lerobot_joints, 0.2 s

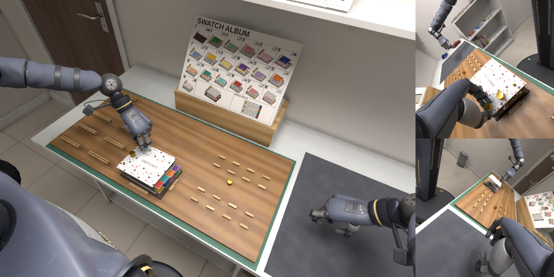R joints 69 74 -79 77 124 -79 -94, 464 -433 115, 0 0 -100, 0 100 0, 17, tips 17 24 107, 17 69 107, 6 43 74, -10 40 66, -21 39 60. L joints 90 58 -111 101 124 -53 -76, 452 210 92, 1 0 -100, 18 98 0, 12, tips 15 -33 124, 23 -59 125, 6 -59 125, -10 -43 56, -22 -42 51. Torso joints 706. Base. Camera 92 -241 748, 58 29 -76, 48 -87 3
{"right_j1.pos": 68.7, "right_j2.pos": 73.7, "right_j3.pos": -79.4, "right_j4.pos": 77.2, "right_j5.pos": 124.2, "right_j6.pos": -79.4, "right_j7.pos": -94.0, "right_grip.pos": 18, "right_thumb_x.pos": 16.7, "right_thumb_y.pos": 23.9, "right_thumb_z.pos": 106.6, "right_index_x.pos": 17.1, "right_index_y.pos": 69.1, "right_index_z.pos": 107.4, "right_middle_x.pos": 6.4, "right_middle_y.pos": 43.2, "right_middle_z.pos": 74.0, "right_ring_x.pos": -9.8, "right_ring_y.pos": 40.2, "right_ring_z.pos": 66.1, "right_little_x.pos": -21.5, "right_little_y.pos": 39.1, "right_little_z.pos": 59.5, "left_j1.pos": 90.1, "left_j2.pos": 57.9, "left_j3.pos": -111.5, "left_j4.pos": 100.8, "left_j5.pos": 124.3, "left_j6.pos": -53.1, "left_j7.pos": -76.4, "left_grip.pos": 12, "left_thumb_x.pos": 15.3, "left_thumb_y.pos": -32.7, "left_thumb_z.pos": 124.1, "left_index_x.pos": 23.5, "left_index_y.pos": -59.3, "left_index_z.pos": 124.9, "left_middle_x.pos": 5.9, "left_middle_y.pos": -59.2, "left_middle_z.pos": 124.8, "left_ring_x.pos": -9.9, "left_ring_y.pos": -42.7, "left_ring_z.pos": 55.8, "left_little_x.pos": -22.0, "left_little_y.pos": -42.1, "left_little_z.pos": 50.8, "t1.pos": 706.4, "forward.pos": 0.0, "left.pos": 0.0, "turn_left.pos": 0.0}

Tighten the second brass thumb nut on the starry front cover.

{"right_j1.pos": 68.5, "right_j2.pos": 73.6, "right_j3.pos": -79.4, "right_j4.pos": 77.0, "right_j5.pos": 124.3, "right_j6.pos": -79.3, "right_j7.pos": -94.4, "right_grip.pos": 18, "right_thumb_x.pos": 16.6, "right_thumb_y.pos": 23.3, "right_thumb_z.pos": 106.6, "right_index_x.pos": 17.1, "right_index_y.pos": 69.1, "right_index_z.pos": 107.4, "right_middle_x.pos": 6.4, "right_middle_y.pos": 43.4, "right_middle_z.pos": 73.5, "right_ring_x.pos": -9.8, "right_ring_y.pos": 40.2, "right_ring_z.pos": 65.5, "right_little_x.pos": -21.1, "right_little_y.pos": 39.2, "right_little_z.pos": 58.8, "left_j1.pos": 88.0, "left_j2.pos": 49.3, "left_j3.pos": -108.4, "left_j4.pos": 91.4, "left_j5.pos": 126.9, "left_j6.pos": -71.8, "left_j7.pos": -99.4, "left_grip.pos": 0, "left_thumb_x.pos": 14.8, "left_thumb_y.pos": -48.5, "left_thumb_z.pos": 119.1, "left_index_x.pos": 22.2, "left_index_y.pos": -52.5, "left_index_z.pos": 122.6, "left_middle_x.pos": 5.8, "left_middle_y.pos": -53.1, "left_middle_z.pos": 122.1, "left_ring_x.pos": -10.0, "left_ring_y.pos": -42.8, "left_ring_z.pos": 55.7, "left_little_x.pos": -21.6, "left_little_y.pos": -42.1, "left_little_z.pos": 50.7, "t1.pos": 708.2, "forward.pos": 0.0, "left.pos": 0.0, "turn_left.pos": 0.0}
